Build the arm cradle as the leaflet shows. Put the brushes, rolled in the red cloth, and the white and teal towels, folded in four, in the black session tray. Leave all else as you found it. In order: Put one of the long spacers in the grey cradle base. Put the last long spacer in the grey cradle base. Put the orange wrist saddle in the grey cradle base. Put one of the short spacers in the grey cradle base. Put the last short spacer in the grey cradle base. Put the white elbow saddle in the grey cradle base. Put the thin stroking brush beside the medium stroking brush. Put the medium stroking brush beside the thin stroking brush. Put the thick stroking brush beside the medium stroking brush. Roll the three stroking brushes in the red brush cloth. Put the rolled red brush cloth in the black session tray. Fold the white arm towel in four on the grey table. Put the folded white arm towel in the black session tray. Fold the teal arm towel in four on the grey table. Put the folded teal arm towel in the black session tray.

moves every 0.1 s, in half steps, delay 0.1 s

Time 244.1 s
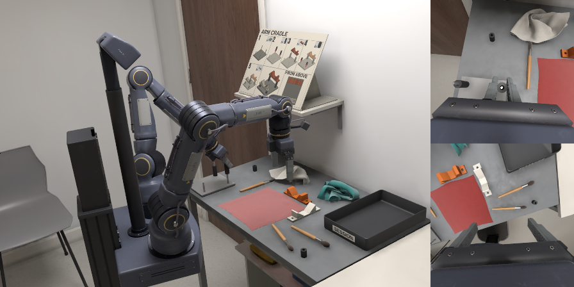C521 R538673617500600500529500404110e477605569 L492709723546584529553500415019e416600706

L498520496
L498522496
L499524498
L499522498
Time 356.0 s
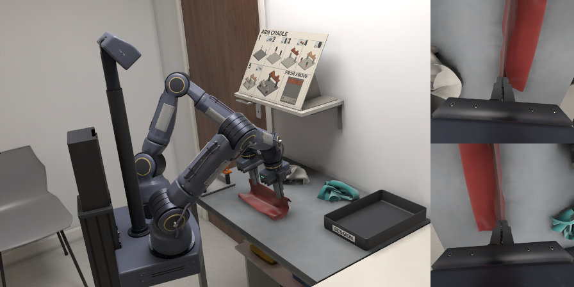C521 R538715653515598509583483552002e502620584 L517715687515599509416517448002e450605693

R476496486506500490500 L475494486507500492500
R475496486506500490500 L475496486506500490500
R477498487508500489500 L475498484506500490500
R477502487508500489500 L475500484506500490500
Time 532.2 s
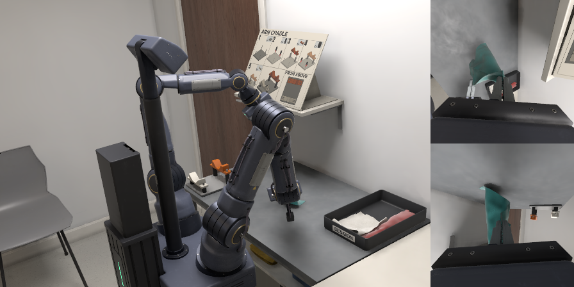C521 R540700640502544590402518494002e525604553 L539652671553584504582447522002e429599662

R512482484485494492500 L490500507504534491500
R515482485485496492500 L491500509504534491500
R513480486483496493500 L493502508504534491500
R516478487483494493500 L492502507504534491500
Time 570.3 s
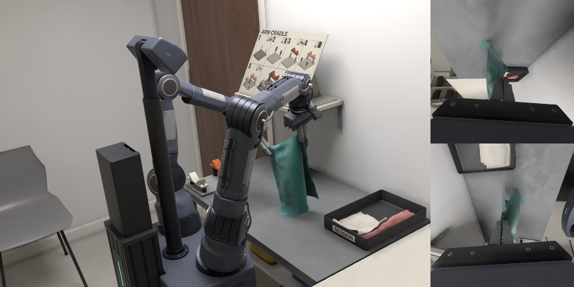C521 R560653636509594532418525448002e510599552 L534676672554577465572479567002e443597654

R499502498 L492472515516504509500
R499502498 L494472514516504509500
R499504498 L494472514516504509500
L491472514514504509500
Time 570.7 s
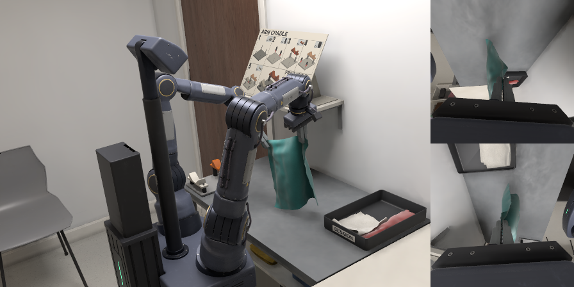C521 R560654636509594533418526448002e510599552 L533670676548584474575477562002e441597652

R499502498501500502500 L492472511514502509500e506498481
R499504498 L494474510514502509500
R499504498 L498474508513504507500
R497502499 L498474508513504507500
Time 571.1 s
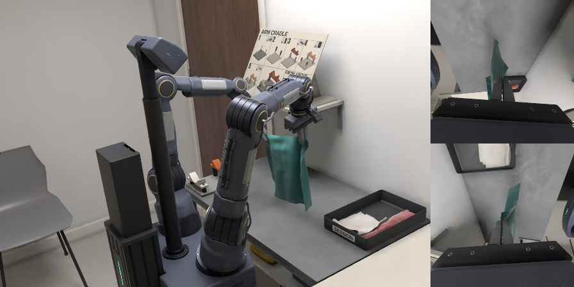C521 R560655636508594533418526449002e511599552 L532665679542589482578475557002e442596648

R498502501 L498476508510502506500
R498502501 L497478506510502506500
R497502499 L497482506509502504500
R496502497 L497482504509502504500
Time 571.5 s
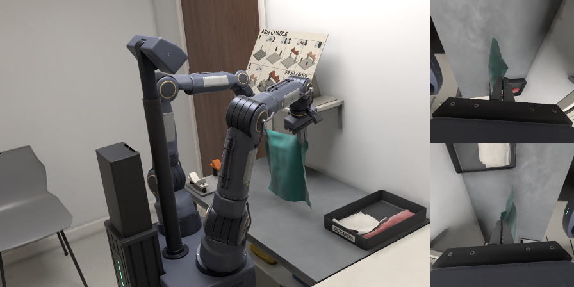C521 R560656637508594533418526449002e511599552 L531660680538592488580474554002e443596646

R496500497502500499500 L499482503506502503500
R497500499 L501486502506502503500
R497500499 L501490502
L500492500504502503500
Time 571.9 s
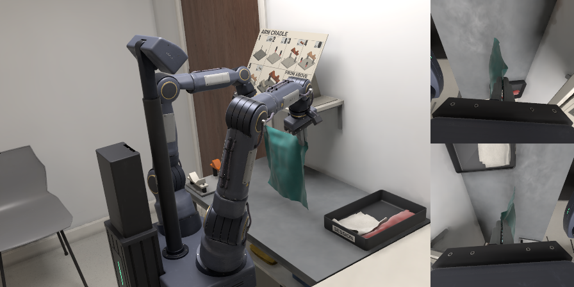C521 R559656636509594534418526449002e510599552 L532657681535593492581474552002e445597644

L498494501
L497496499503500501500
hold
hold
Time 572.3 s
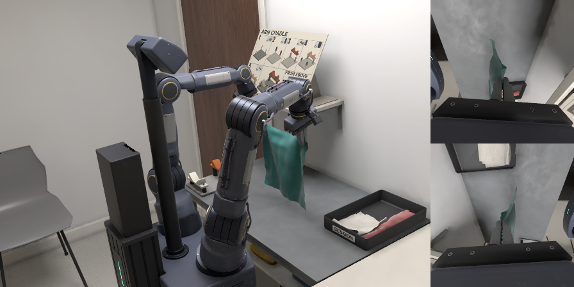C521 R559656636509594534418526449002e510599551 L532656681534594493582474551002e445597644

hold
hold
hold
hold
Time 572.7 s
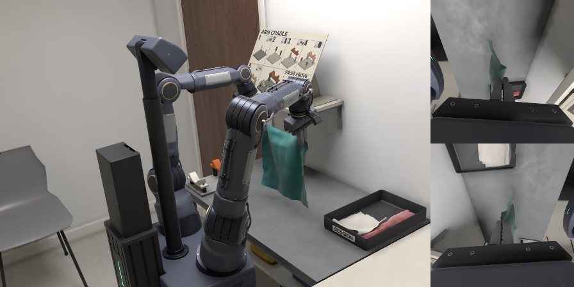C521 R559656636509594534418526449002e510599551 L532656681534594493582474551002e445597644

hold
hold
hold
hold
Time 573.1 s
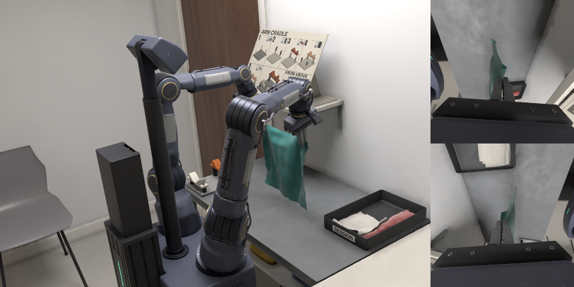C521 R559656636509594534418526449002e510599551 L532656681534594493582474551002e445597644

hold
hold
hold
hold
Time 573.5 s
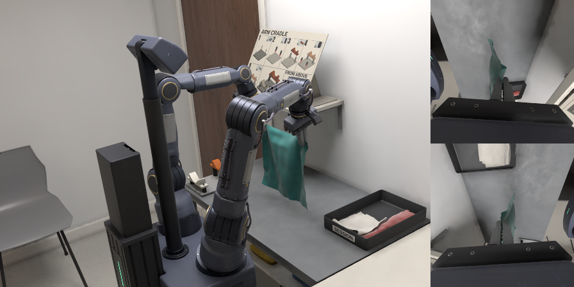C521 R559656636509594534418526449002e510599551 L532656681534594493582474551002e445597644

hold
hold
hold
hold
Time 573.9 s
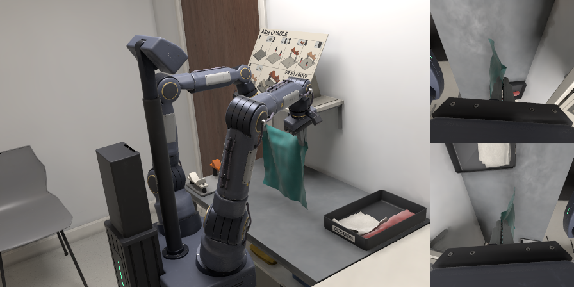C521 R559656636509594534418526449002e510599551 L532656681534594493582474551002e445597644

hold
hold
hold
hold
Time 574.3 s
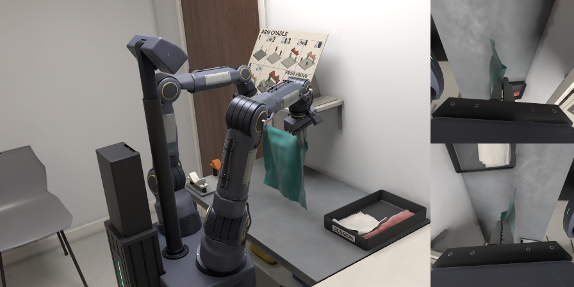C521 R559656636509594534418526449002e510599551 L532656681534594493582474551002e445597644

hold
hold
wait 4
L500500500
R500502500 L501504502
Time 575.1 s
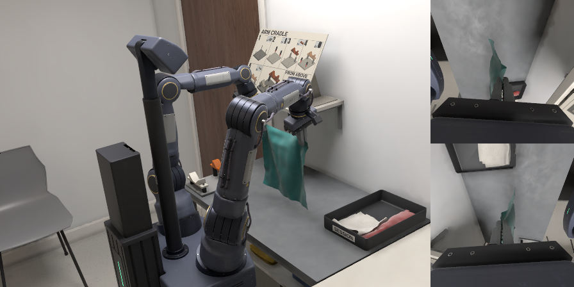C521 R559656636509594534418526449002e510599551 L532657681534594493582474551002e446597644

R505508504502500499500 L505508504501500497500
R507514505501500497500 L507512505
R505518502501500497500 L504516503503500496500
R501522497 L497520499
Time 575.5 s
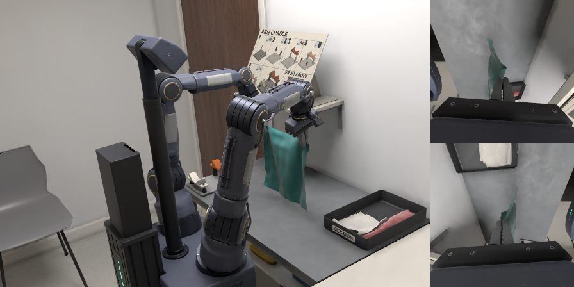C521 R561659637510593534418528449002e511599552 L533660683536593494581472551002e446597644

R491520491 L487518493
R484518488 L480516488498500501500
R476514486498498501500 L475516484
R471514484497498504500 L474516485499500503500
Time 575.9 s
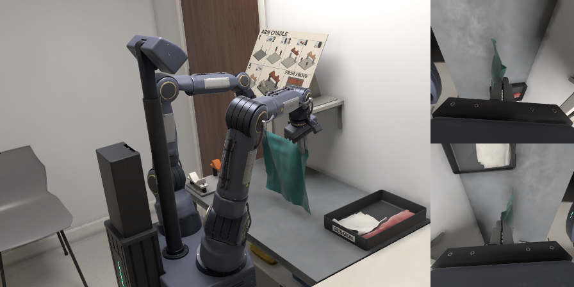C521 R558664635510593534419527449002e510599550 L530664680536593494581473551002e442596644

R470514482497500504500 L471516484498500505500
R470514482497500504500 L471516484
R470516482497500504500 L473516483497500504500
R470516482497500504500 L471518484497502504500
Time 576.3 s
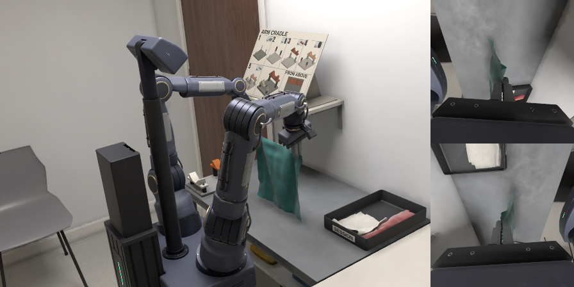C521 R552667631507594533418524448002e508599546 L524668677533594492582476552002e437596645

R473518483497500504500 L474518485497500504500e484500500
R475520484497500504500 L474518485497500504500e485500497
R475518484498500505500 L473518483498500505500
R474518482498500505500 L473518483498500505500
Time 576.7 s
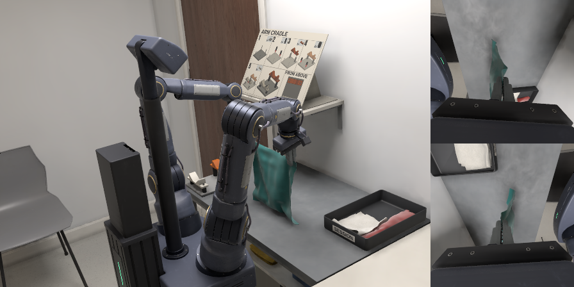C521 R546672628504595531417520448002e507599543 L518672674530595491583479552002e433596645

R472520481497500504500 L473518483497500504500
R471520484497500504500 L474518485497500504500
R475520486497500504500 L475518486497500504500
R475520486496498505500 L476520486496500505500
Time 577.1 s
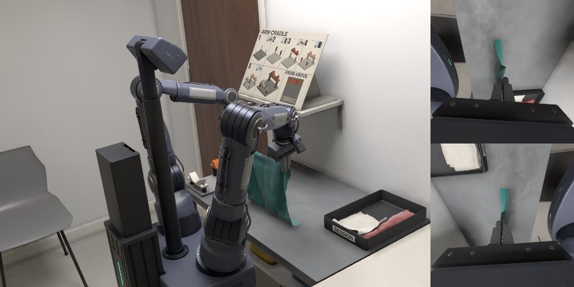C521 R541677625501596529416517448002e507600540 L513676670527596489583483552002e429596646

R474522485496498505500 L474522482497500506500
R475524484497500506500 L474522482497500506500
R475524484 L474524482
R475522484497500504500 L475524484497500504500
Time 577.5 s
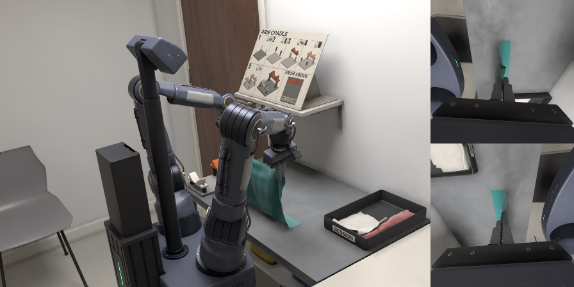C521 R536682621498596527416513447002e506600538 L508682667523596486584487553002e427596645

R474520482496500505500 L474524485497500506500
R475522484497500506500 L475524486497500506500
R476522486497500506500 L475524484496500505500
R476522486497500506500 L475522484497500504500
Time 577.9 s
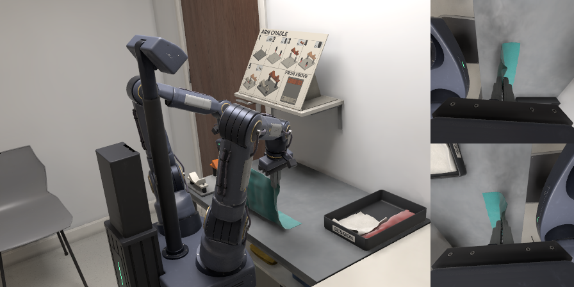C521 R531687618494597525416508447002e506600537 L503687664519597484584492553002e427597645

R476524486497500506500 L476522486498500505500e495500503
R478526485497500504500 L476522486497500506500e498500508
R481526485497500504500 L477524487496500505500
R480524488496500505500 L480524488496500505500
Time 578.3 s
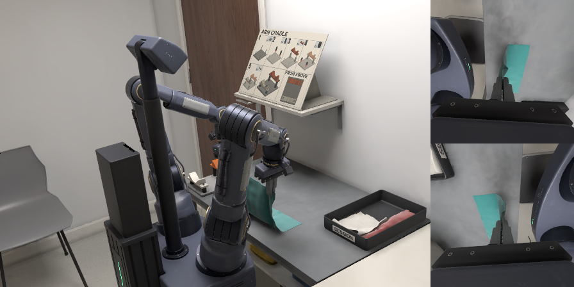C521 R526693615490597522415504447002e506600537 L498693661516597481584496553002e426597645

R484520491496500505500 L484518491497502504500
R486516491497500504500 L487514493497500504500
R492508493499500503500 L492510493499500503500
R493504495 L494506494
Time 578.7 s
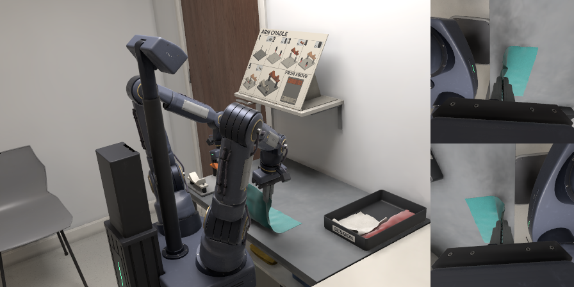C521 R523696613488597520415500447002e506600538 L495696659513597480585500553002e427597646

hold
R497500499
hold
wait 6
R500500500 L498500501498500501500
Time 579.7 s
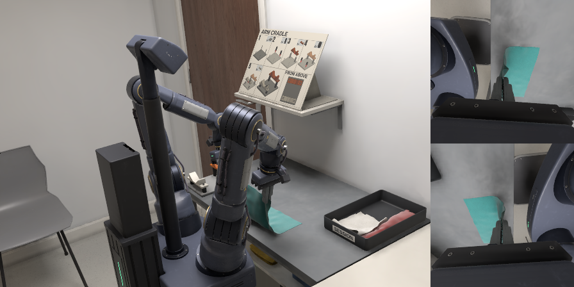C521 R523697613487597520415500447002e506600538 L495697659513597480585500553002e427597646

R501502502499500503500 L501502502
R506506506 L505504504499500503500
R509508509497500504500 L508506507497500504500
R513510511496500505500 L510510510496500505500e533498512
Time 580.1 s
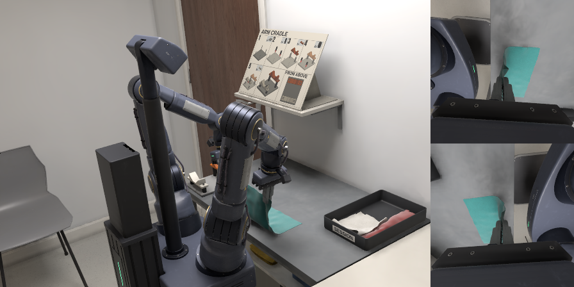C521 R524698614486597520415498447002e508599542 L496698659511597479585502553002e430596648

R516510512497500506500 L513514511497500506500e546498505
R518512513497500506500e509498543 L514516513497500506500e556500495
R518514513497500506500 L514516513495500507500e562502489
R515516515495500507500 L514514513495500507500
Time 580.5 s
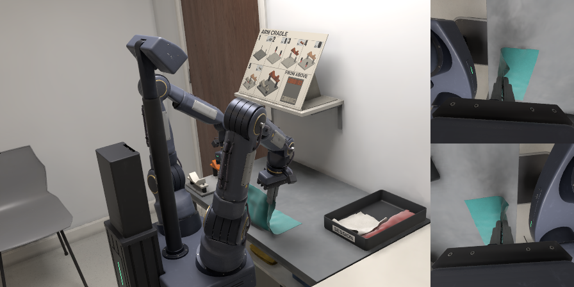C521 R528701617481597517415493447002e510599551 L499701662507597476585508553002e442596648

R514516513495500507500 L513514511496500509500
R514516513495500507500 L514516513494500510500
R513516511496500509500 L513518511493500508500
R516516512494500510500 L515518510493500508500
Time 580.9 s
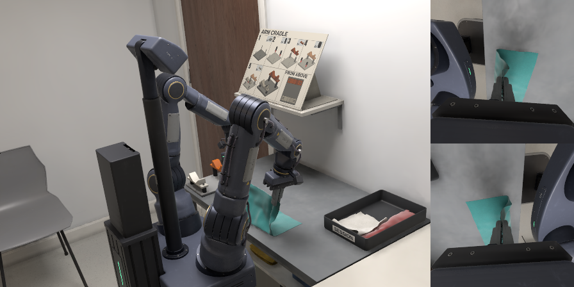C521 R531704620475596513416485448002e515600560 L502705665499596471584516552002e455598647

R516516512494500510500 L514516509494500510500
R518518513494500510500 L514516509494498510500
R518520513494500510500 L512518509494500510500
R516520512494500510500 L511518512494500510500
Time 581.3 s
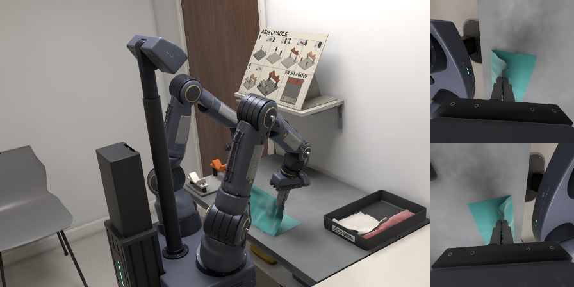C521 R535708623469595509417478448002e519602568 L505708667493594467582524552002e465601647

R513518511494500510500 L511520512494500510500
R512520509492500511500 L510520510492500511500
R511522508492500511500 L509520509492500511500
R511522508492500511500 L511520508492500511500
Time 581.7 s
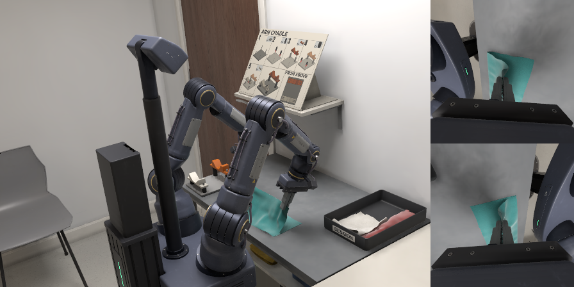C521 R539713626460592503420467450002e527608578 L508713670484591462580535550002e479608651

R509520509493500513500 L510520506492500511500
R509522509493500513500 L510522506492500511500
R508522507493500513500 L508522507492500511500
R506522503491500514500 L505522504493500513500
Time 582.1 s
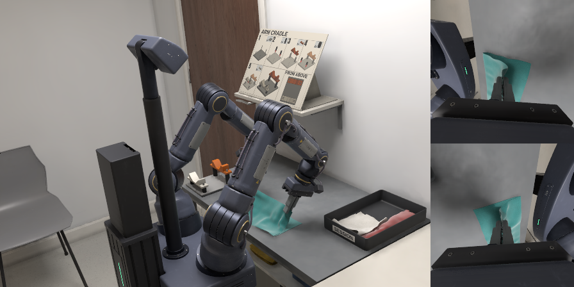C521 R541718628451587498424457452002e533615586 L511718672476587456576545547002e488615654

R505522502491500514500 L504522500493500513500
R505522502491500512500 L505522502493500513500
R503522501492500511500 L502522504492500511500
R501520502494500510500 L501520502494500510500
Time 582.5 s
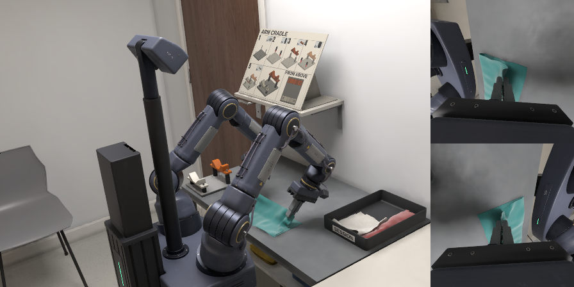C521 R543723629443582492429446455002e539622592 L512724673468581452571555544002e495623657

R498516501496500509500 L500514500495498507500
R500510500497500506500 L498508501496500505500
R502504499497500504500 L498504501
L500502500
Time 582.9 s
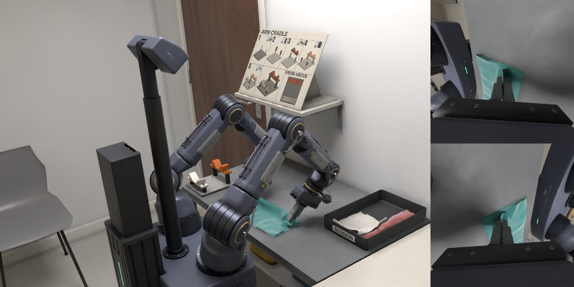C521 R543727629438578490432440457002e541626594 L512727673464578449568560542002e498626659

R499500498
hold
hold
R497498499500500500514 L497498499501500502507
R497498499500500500512 L499496498501500502512
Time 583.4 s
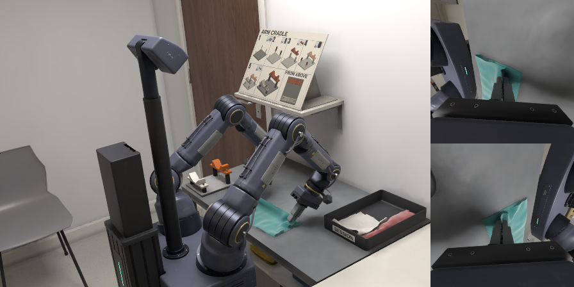C521 R544727629438578489432440457002e541626594 L513727673464578449568560542002e498627659

R498496501 L500496500
R500496500 L500496500
hold
R499498498
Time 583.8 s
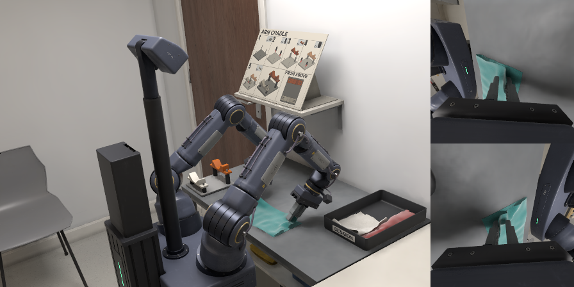C521 R544726629438578489432440457014e541626594 L513726673463578449568560542014e498627659

R502496499 L500496500
R503494501 L503494501
R508492502 L507492505
R513488507 L509488509
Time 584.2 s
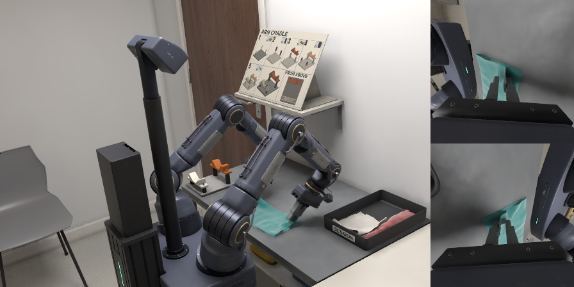C521 R545725629438578489432440457014e541626594 L514725674463578449568560542014e498627659

R514486509500498500500 L512486509499498498500
R511484508502494499503 L513486511497498495504
R506482506507486496500 L510486510496498488500
R499482503510478493506 L507486508495496482509
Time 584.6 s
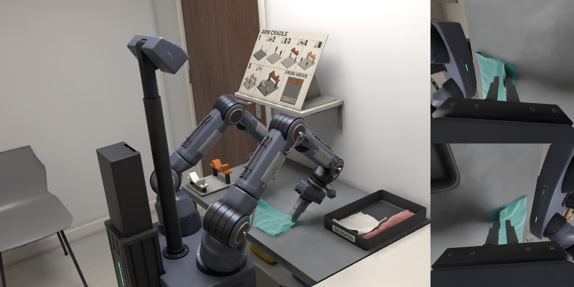C521 R547722631439578488434442452014e541626594 L517723676467578447570558542014e497626661

R496482500510474493500 L502486508494494476500
R495484498511472494500 L500486509494492472511
R494482497512472493500 L500486509492492473500
R494480497511472492505 L499484510492492473504
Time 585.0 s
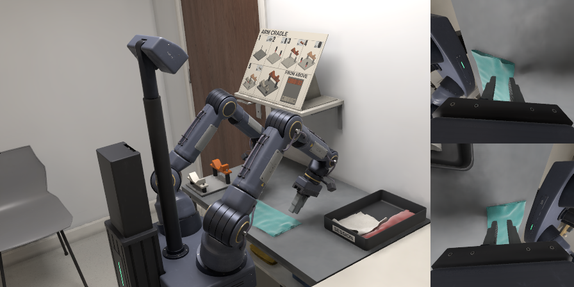C521 R547719631446582483442449437020e539623594 L517720678483580443577547543027e492621665

R494482497511472492500 L498482508492492473500e467480520
R495482498511472494500 L498482508494494472506
R493484499511470494500 L498482508493494474500
R492486502511472492506 L496480509494494476506
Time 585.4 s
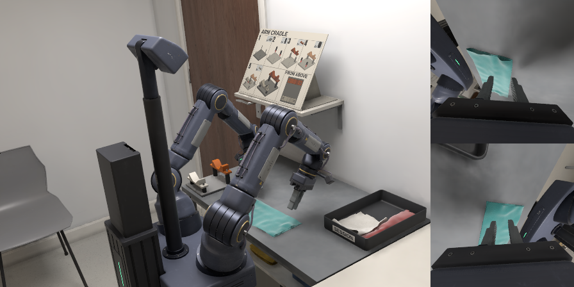C521 R545715631456587479457459420025e534618591 L517716681506577437583531546037e482616671

R488490507511472492500 L494476510495494478500
R482494509512472493503 L495470512493494479506
R479496511512472493500 L494468514494494480500
R477496512510472493503 L495466516496494480506
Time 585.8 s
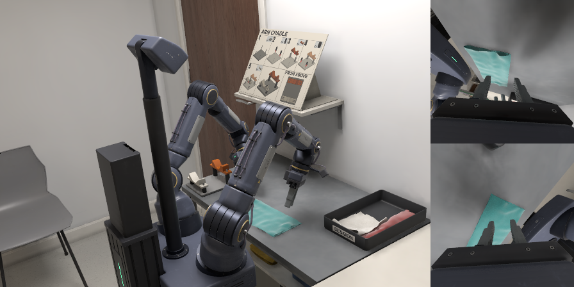C521 R542714633465591479474469409034e531615589 L516710684521572434585519548049e473612675

R477496512510472493500 L495466516496496480500
R478496510512472493504 L497468515494496480506
R478496510512472493500 L496470514493496479500
R478498510512472493503 L495472512494496480503
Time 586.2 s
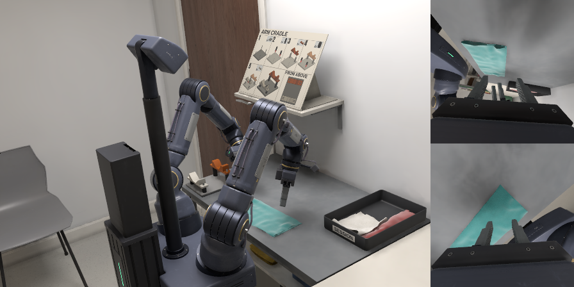C521 R537713636475595480493478403041e527612588 L515703687534565432586507551061e466611678

R476498511512472493500 L496476509496496484500
R474496512511472492504 L497478506498496488500
R475496513511472492500 L497484504498498492500
R476496515512472493503 L496492502497498495500
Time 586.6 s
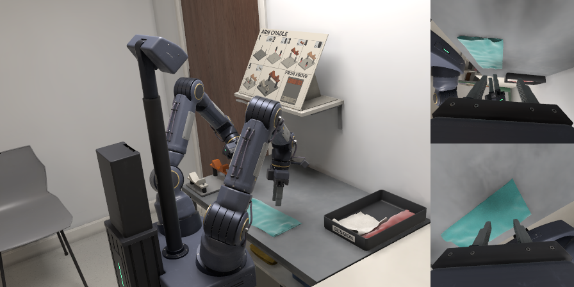C521 R532713639484598484513486402048e523609587 L515699689542560432585500553064e462610680

R478498514512472493500
R477498512511472494504 L499498498500500500505
R477498512510472493500
R477498512511472492503
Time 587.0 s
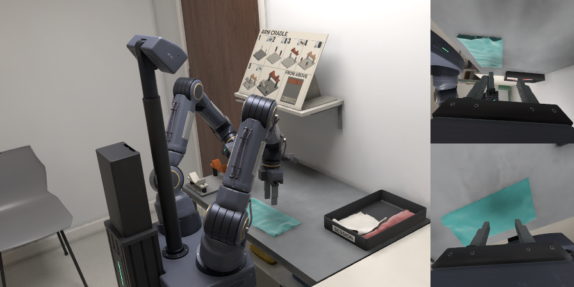C521 R527712642492599490534493406055e520608586 L515699690543559432585500553064e462610680

R477496512512474493500
R481496510511476494500 L499498498500500500497
R482496512511476494500
R484498509509482495500
